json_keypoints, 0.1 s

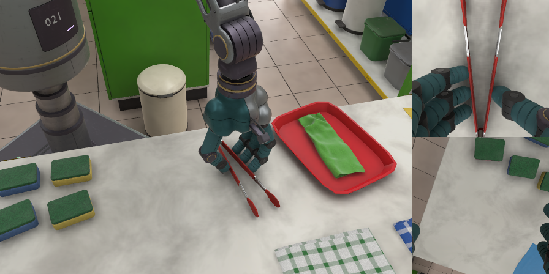R 523 -663 276, 0 0 -100, 34 94 0, 202, tips 0 -119 232, 37 116 235, 0 116 235, -37 116 235. L 822 -68 33, 4 1 -100, -50 -86 -3, 33, tips 0 33 233, 37 -31 236, 0 -28 235, -37 -28 235. Camera 1102 -658 797, -37 58 -72, 85 53 0
{"right": {"points": [522.5, -663.3, 396.5, 485.0, -767.4, 276.3, 560.2, -558.8, 276.7], "thumb": [0.0, -119.1, 232.0], "index": [36.8, 116.4, 234.7], "middle": [0.0, 116.4, 234.7], "ring": [-36.8, 116.4, 234.7]}, "left": {"points": [817.1, -68.8, 152.8, 808.8, -90.9, 32.2, 835.4, -45.1, 33.5], "thumb": [0.0, 33.4, 232.5], "index": [36.8, -30.6, 235.9], "middle": [0.0, -27.9, 235.1], "ring": [-36.8, -27.9, 234.8]}}

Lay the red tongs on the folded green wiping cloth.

{"right": {"points": [522.6, -663.3, 396.4, 485.0, -767.3, 276.2, 560.4, -558.8, 276.6], "thumb": [0.0, -119.0, 232.1], "index": [36.8, 116.3, 234.7], "middle": [0.0, 116.3, 234.7], "ring": [-36.8, 116.3, 234.7]}, "left": {"points": [817.1, -68.8, 152.4, 810.9, -87.1, 32.0, 833.1, -49.0, 33.1], "thumb": [0.0, 32.3, 231.5], "index": [36.9, -29.3, 233.9], "middle": [0.0, -21.2, 234.2], "ring": [-36.9, -22.4, 234.3]}}
